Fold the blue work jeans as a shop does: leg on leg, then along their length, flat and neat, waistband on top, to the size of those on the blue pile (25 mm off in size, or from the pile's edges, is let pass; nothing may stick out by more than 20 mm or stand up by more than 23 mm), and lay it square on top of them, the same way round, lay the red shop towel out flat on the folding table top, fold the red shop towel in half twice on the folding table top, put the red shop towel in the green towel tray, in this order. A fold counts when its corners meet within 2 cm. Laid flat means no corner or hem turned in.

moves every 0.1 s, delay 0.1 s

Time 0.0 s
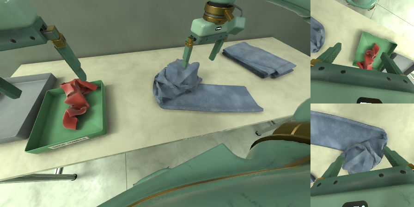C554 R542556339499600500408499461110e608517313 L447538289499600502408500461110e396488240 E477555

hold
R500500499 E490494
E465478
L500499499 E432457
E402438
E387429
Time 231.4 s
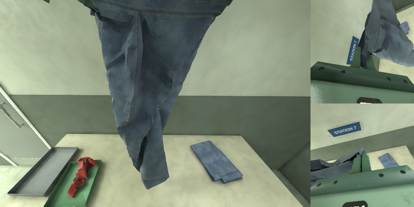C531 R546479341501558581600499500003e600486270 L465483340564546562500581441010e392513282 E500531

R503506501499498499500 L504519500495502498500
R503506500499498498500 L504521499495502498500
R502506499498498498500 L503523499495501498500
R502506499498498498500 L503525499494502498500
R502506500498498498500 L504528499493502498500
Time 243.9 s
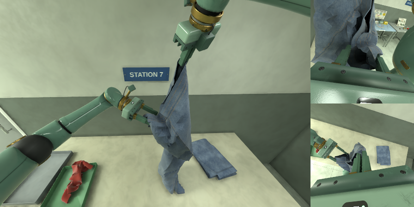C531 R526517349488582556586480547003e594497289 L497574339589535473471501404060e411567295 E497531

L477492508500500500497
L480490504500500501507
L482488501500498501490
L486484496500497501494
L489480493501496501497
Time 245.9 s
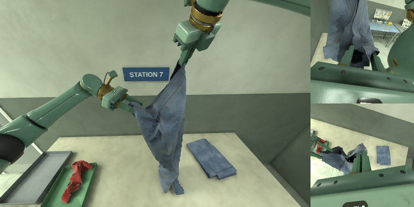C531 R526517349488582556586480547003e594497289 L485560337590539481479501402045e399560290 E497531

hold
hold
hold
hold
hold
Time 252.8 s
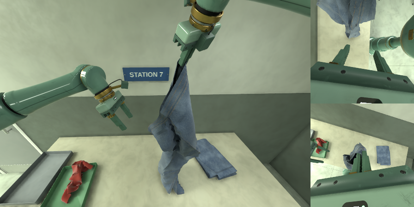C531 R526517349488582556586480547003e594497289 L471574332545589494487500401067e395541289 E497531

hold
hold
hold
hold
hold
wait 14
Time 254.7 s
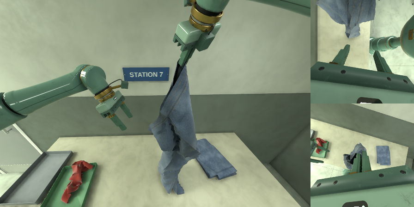C531 R526517349488582556586480547003e594497289 L471574332545589494487500401067e395541289 E497531

hold
hold
hold
hold
hold
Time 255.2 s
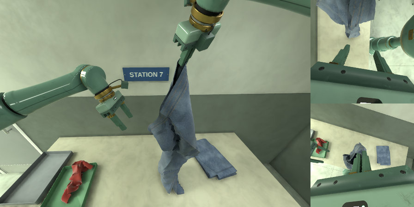C531 R526517349488582556586480547003e594497289 L471574332545589494487500401067e395541289 E497531

hold
hold
hold
hold
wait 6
L508493501499502494495
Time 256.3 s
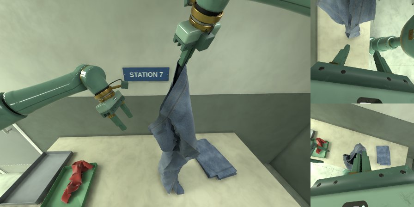C531 R526517349488582556586480547003e594497289 L471574332545589494487500401067e395541289 E497531

L515486503497504488490
L517484505496505486500
L517484505497505486496
L518484504497504485500
L518484503497504485495
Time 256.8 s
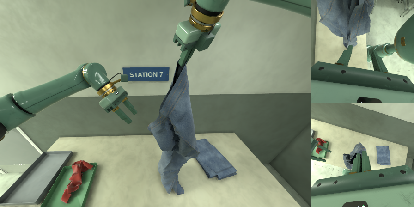C531 R526517349488582556586480547003e594497289 L479568334562577486480499402053e399545292 E497531

L517482504497504485500
L517481504497505486496
L517482503497505486500
L518483503496504486495
L518483504496504485500
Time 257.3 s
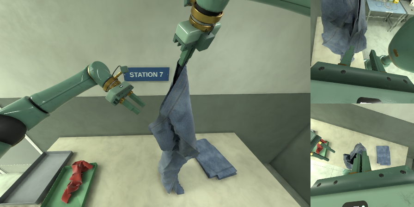C531 R526517349488582556586480547003e594497289 L488559337578558476471499404038e406549296 E497531

L516484504497504486500
L509489502498502491500
hold
L500499498
hold
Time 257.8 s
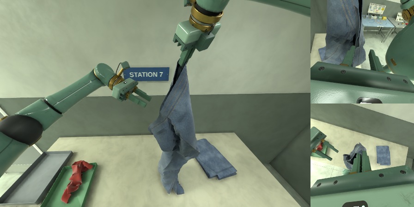C531 R526517349488582556586480547003e594497289 L493553339585543471467500406039e410551298 E497531

hold
hold
hold
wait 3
L500499499
hold
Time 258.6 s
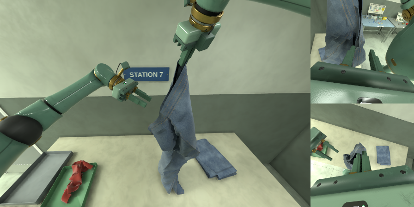C531 R526517349488582556586480547003e594497289 L493554339585543471467500406039e410551298 E497531

hold
hold
L504502497501502500497
L509505495501504500494
L511508495500505500500
L511509495500505500500
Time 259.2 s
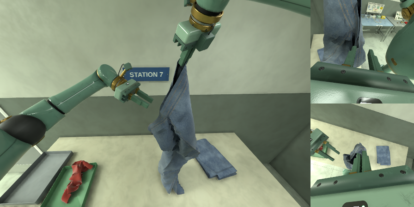C531 R526517349488582556586480547003e594497289 L496556338584544467463501407033e413552299 E497531

L511508495500505500500
L509507496500504500500
L505504497500503500500
L501501498500501500503
hold
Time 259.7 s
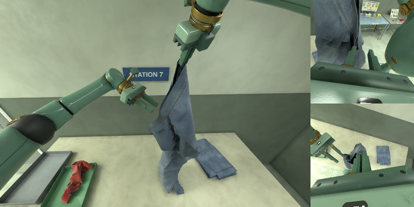C531 R526517349488582556586480547003e594497289 L500559337581543462457501410036e417552301 E497531

L500499498500500500494
hold
L500499499
hold
hold
hold
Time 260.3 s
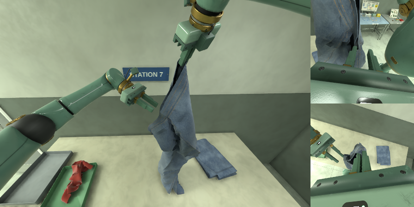C531 R526517349488582556586480547003e594497289 L500559337581543462457501410030e417552301 E497531

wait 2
L503502497
L507504495
L509505494
L509504495
L509504494
L509504494
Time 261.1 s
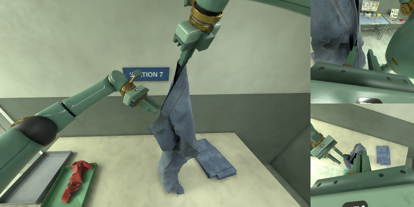C531 R526517349488582556586480547003e594497289 L504561335581543461457501410030e418554301 E497531

L509505494
L508505494501500501500
L508505494
L509505494
L509505494
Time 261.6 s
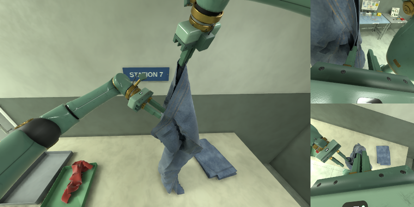C531 R526517349488582556586480547003e594497289 L508564332581544462457501410030e420557301 E497531

L508504495500500500490
L505503498
L502501502500500500491
L501500504
L502499503500500500490
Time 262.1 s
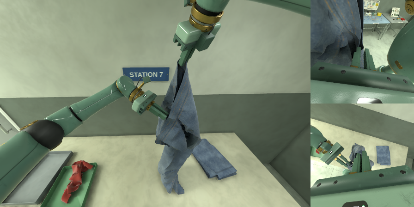C531 R526517349488582556586480547003e594497289 L511566332581544462457501410010e422557301 E497531

L502500502
L502500501
hold
L501500500
hold
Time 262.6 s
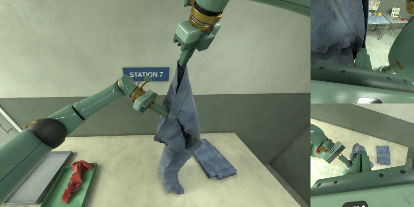C531 R526517349488582556586480547003e594497289 L512566333581544462457501410000e423557302 E497531

hold
hold
hold
hold
hold
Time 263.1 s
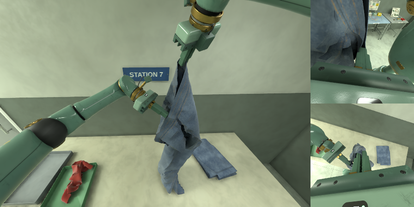C531 R526517349488582556586480547003e594497289 L513566334581544462457501410000e423557302 E497531

hold
hold
hold
hold
hold
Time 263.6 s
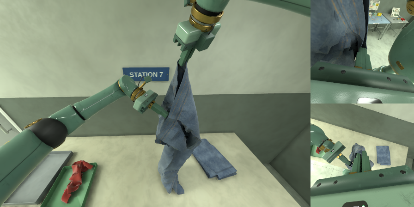C531 R526517349488582556586480547003e594497289 L513566334581544462457501410000e423557302 E497531

hold
hold
hold
hold
hold
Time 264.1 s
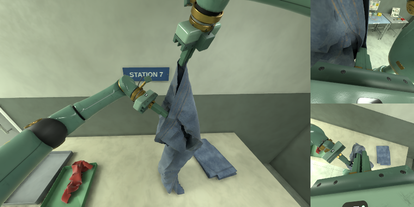C531 R526517349488582556586480547003e594497289 L513566334581544462457501410000e423557302 E497531

hold
hold
hold
hold
hold
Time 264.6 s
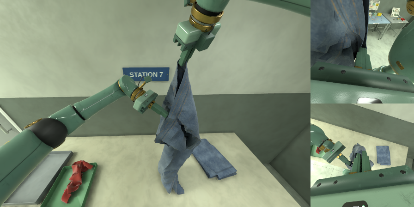C531 R526517349488582556586480547003e594497289 L513566334581544462457501410000e423557302 E497531

hold
L489496504500500500514
L479494510
L475491512
L478489510500500500508
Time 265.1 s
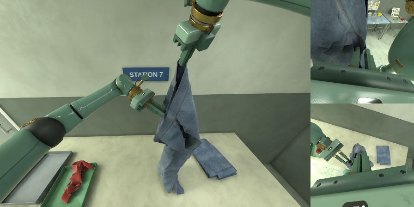C531 R526517349488582556586480547003e594497289 L507564337581544462457501410014e421554302 E497531

L483488507
L488487503500500500507
L493485501500497499500
L495482500500494498507
L496480499500493498500
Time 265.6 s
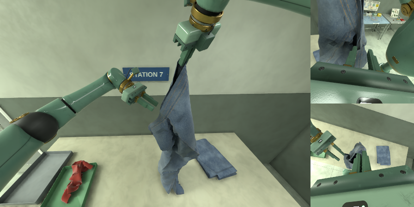C531 R526517349488582556586480547003e594497289 L500557340583543464460501408036e417551301 E497531

L497478499500493498507
L498476497499492499500
L500474494499492498507
L501473493500492498500
L501474493500493498500
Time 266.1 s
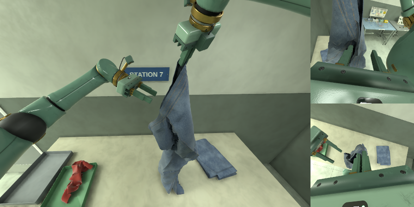C531 R526517349488582556586480547003e594497289 L499545338588541476473501404050e411549298 E497531

L500482495
hold
L500499499
hold
hold
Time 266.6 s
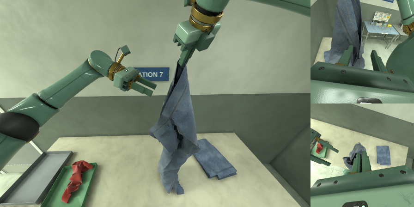C531 R526517349488582556586480547003e594497289 L499540337590540480478501402050e410548298 E497531

hold
hold
hold
hold
hold
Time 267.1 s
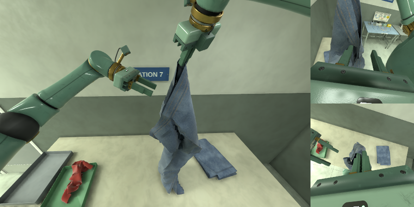C531 R526517349488582556586480547003e594497289 L499540337590539480478501403050e410548298 E497531

hold
hold
hold
hold
hold
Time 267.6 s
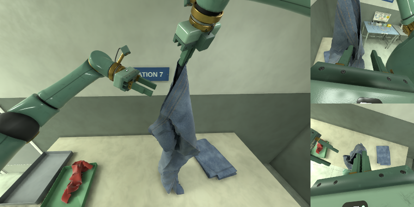C531 R526517349488582556586480547003e594497289 L499540337590539480478501403050e410548298 E497531

hold
hold
hold
hold
hold
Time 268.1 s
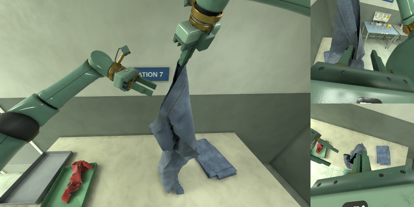C531 R526517349488582556586480547003e594497289 L499540337590539480478501403050e410548298 E497531

hold
hold
hold
hold
hold
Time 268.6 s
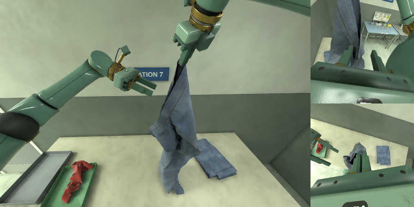C531 R526517349488582556586480547003e594497289 L499540337590539480478501403050e410548298 E497531

hold
hold
hold
hold
hold
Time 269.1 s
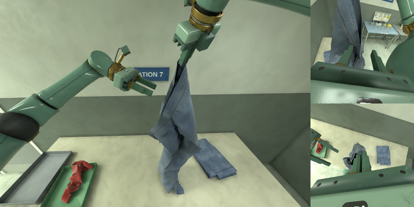C531 R526517349488582556586480547003e594497289 L499540337590539480478501403050e410548298 E497531

hold
hold
hold
hold
hold
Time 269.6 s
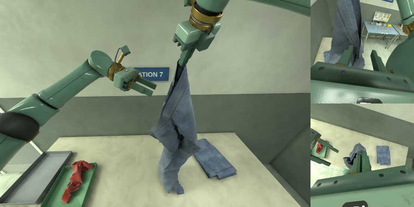C531 R526517349488582556586480547003e594497289 L499540337590539480478501403050e410548298 E497531

hold
hold
hold
hold
hold
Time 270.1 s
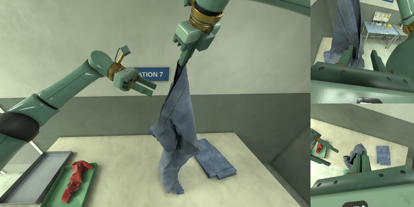C531 R526517349488582556586480547003e594497289 L499540337590539480478501403050e410548298 E497531

hold
hold
hold
hold
hold
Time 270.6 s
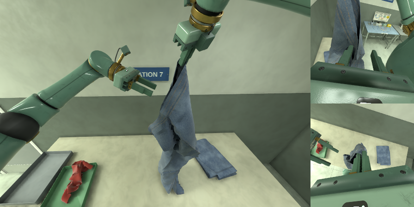C531 R526517349488582556586480547003e594497289 L499540337590539480478501403050e410548298 E497531

hold
hold
hold
hold
hold
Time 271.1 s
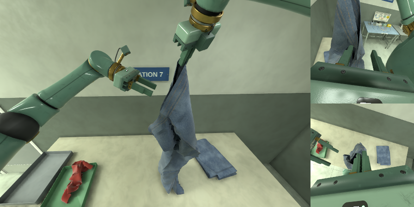C531 R526517349488582556586480547003e594497289 L499540337590539480478501403050e410548298 E497531

hold
hold
hold
hold
hold
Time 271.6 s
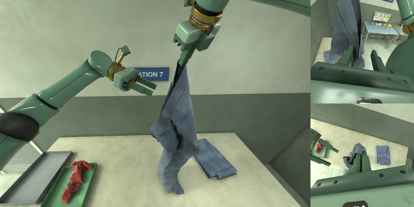C531 R526517349488582556586480547003e594497289 L499540337590539480478501403050e410548298 E497531

hold
hold
hold
hold
R501497499 L499499499499499500505
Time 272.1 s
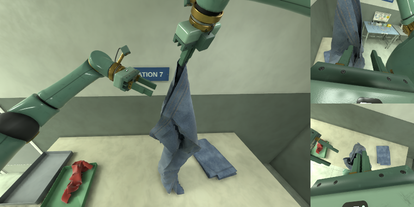C531 R526517349488582556586480547003e594497289 L499540337590539480478501403050e410548298 E497531

R505493500501496497500 L493499499496494502500
R511489500502492495500 L485500500493490503503
R513486500503491494500 L481501499492488504500
R513487500503491493500 L482502499492488504500
R512488500503491493500 L480503499492488504500
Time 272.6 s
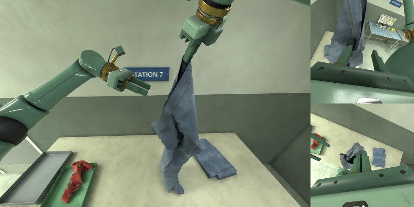C531 R531513350489581557577471557003e596496287 L493540337590542491495489401054e402548294 E497531

R512489500503491493500 L478503499492488504504
R513488500503490494500 L477504498492488504500
R513489500503490494500 L478504497492489504506
R513489500503491493500 L478505497492489504500
R513490501503491493500 L477505497492488504500
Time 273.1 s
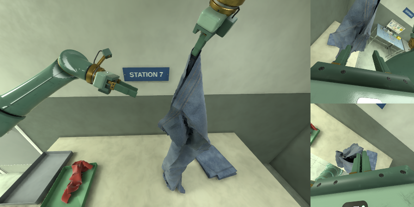C531 R538508351488580559562459567003e599495284 L482542336588548503518475405060e391548286 E497531

R512491500503491493500 L477505498492488504500
R512492500503491494500 L477504498492488505505
R512492500502491494500 L476504497491488505500
R513493499502491493500 L475505497491488504500
R513494499503491493500 L475505498492488503500
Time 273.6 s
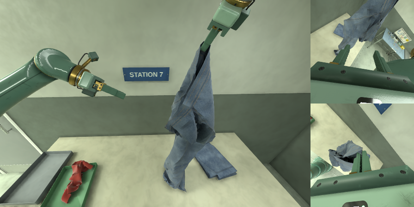C531 R545504352488579560544450574003e603495281 L469545336582556515541463417065e383545278 E497531

R513494499503491493500 L474504498493488503500
R512494499502491493500 L473504497493487502500
R511494499502491493500 L473505496493487501500
R511494498502491493500 L471506496493487501500
R512495498502491493500 L470506496493487501500
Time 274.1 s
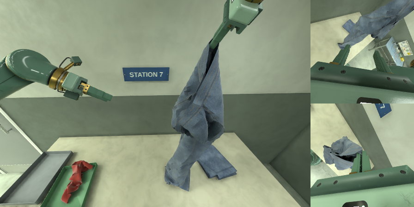C531 R551502353487578561524442578003e606495278 L455547335575561526560454434065e375545267 E497531

R512495498502491493500 L470507496493487500500
R512495498503491493500 L471507496493487500500
R513494498503491492500 L470506497493486501500
R513495498502491492500 L469506497493486501500
R512495497502491493500 L468508496494487501500
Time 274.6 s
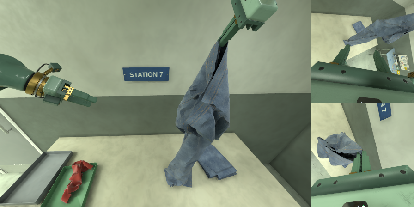C531 R558501353487577562502438578003e609496276 L440550334567565536574447458065e370544256 E497531

R512496498502491493500 L467510494493487501500
R512496498502491493500 L467511493493487501500
R511496498502491493500 L466512493493487501500
R512496497503491493500 L466512493493486501500
R512496497503491493500 L466511493494486500500
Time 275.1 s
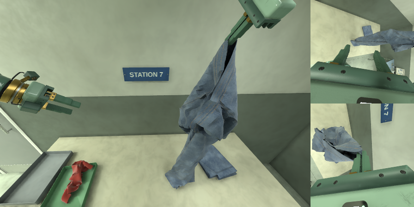C531 R564500352487577563481436574003e613497273 L422556331557571542581444484065e366543244 E497531

R512496496502491492500 L465511493494486501500
R511496496502491492500 L463511493493487501500
R510496496502491493500 L462512493493487501500
R508497497502492494500 L463512494493487500500
R505497497502495496500 L477507496496492500500
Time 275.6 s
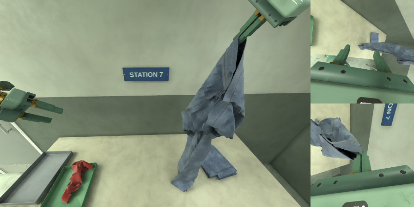C531 R570499351486576563461437567003e615498271 L403563328545576546582444512065e364543234 E497531

R502498498501498498500 L491502498
hold
hold
hold
hold
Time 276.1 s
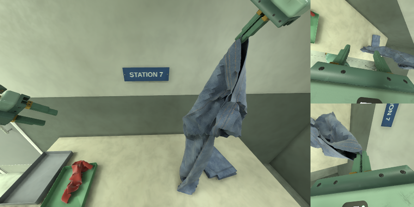C531 R570499351486576563459438567003e615498271 L401563328544577546582444514065e364542233 E497531

hold
hold
hold
hold
hold
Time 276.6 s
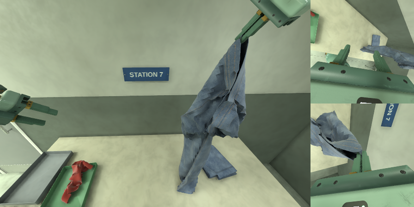C531 R570499351486576563459438567003e616498271 L401563328544577546582444514065e364542233 E497531

hold
hold
hold
hold
hold
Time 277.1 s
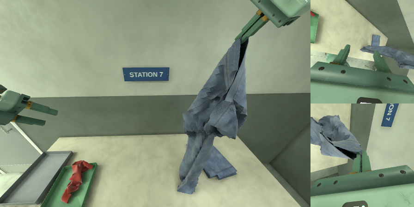C531 R570499351486576563459438567003e616498271 L401563328544577546582444514065e364542233 E497531

hold
hold
hold
hold
hold
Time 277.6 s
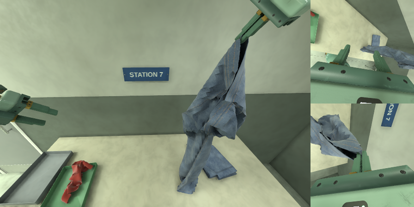C531 R570499351486576563459438567003e616498271 L401563328544577546582444514065e364542233 E497531

hold
hold
hold
hold
hold
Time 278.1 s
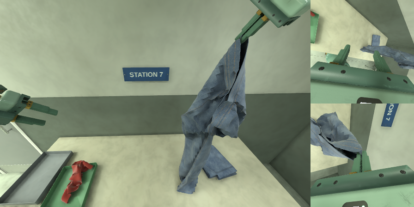C531 R570499351486576563459438567003e616498271 L401563328544577546582444514065e364542233 E497531

hold
hold
hold
hold
hold
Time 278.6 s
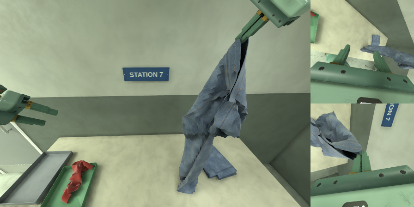C531 R570499351486576563459438567003e616498271 L401563328544577546582444514065e364542233 E497531

hold
hold
hold
hold
hold
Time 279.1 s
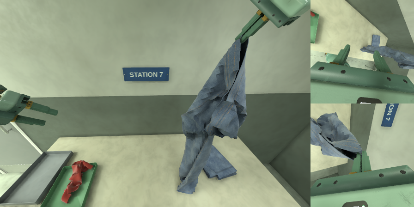C531 R570499351486576563459438567003e616498271 L401563328544577546582444514065e364542233 E497531

hold
hold
hold
hold
hold
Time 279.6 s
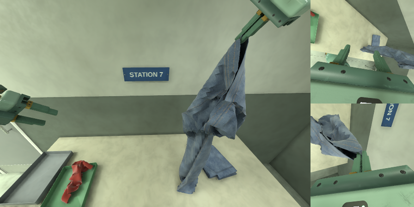C531 R570499351486576563459438567003e616498271 L401563328544577546582444514065e364542233 E497531

hold
hold
hold
hold
hold
